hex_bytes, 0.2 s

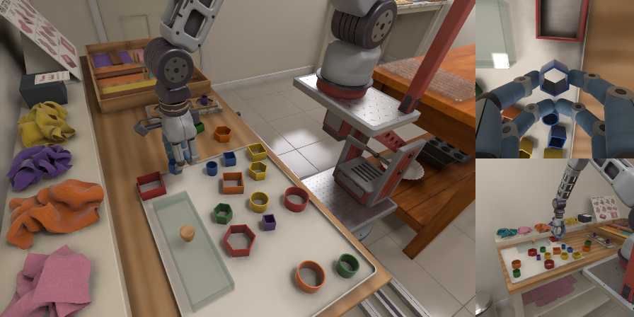R -125 443 480, 0 100 0, -52 0 85, 27, tips 18 -21 147, 18 22 147, -18 8 142, -18 -8 142. Base. Camera 1359, 3 67 75, 100 -4 0

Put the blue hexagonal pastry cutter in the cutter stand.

6EE98575280080A82CE7B800800800800800800800800800800800800800800800
